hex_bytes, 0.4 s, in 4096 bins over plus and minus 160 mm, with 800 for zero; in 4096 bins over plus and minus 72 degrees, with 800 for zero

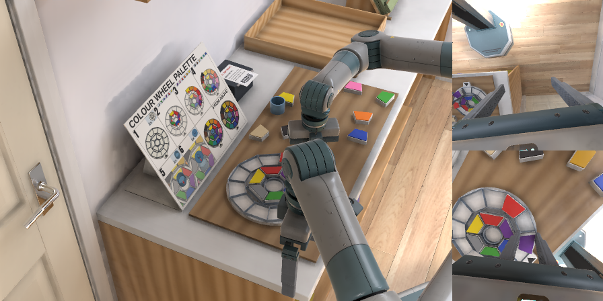R 201 1240 1244, 0 100 0, 100 0 7, 41. L 114 968 724, 0 100 0, -38 0 -93, 128. Base. Camera 1302, -2 68 73, 100 3 0

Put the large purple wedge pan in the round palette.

8027F98A0800800800C0F800800800800800800000800800800
